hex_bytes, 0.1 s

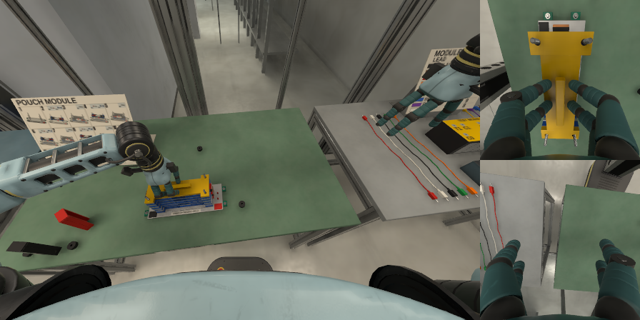R 440 283 323, 0 100 0, -97 0 -25, 112, tips 19 -66 131, 19 66 131, -19 66 131, -19 -66 131. L -229 487 237, 2 100 -2, -12 2 99, 23, tips 18 20 130, 19 -20 131, -19 -20 131, -19 20 131. Base. Head 0 54. Camera 623, 0 81 58, 100 0 0

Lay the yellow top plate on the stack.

8008008008008008000008008008008008008008008008008008008008038017E8800800800C3880080080080080080080080080080080C800800800800800800
